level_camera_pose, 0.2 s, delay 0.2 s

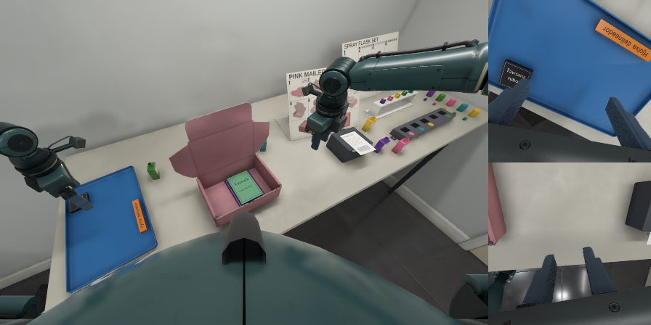R 228 395 415, 14 99 9, 75 -16 64, 34. L -461 464 272, 1 100 -1, 73 -1 -68, 96. Base. Head 0 50. Camera 597, 0 77 64, 100 0 0
R557599354514599509575484564034 L385616318501600499573499432096 B500500500 E500500

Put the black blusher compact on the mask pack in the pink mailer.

L363621324500600499562499421096 E501500
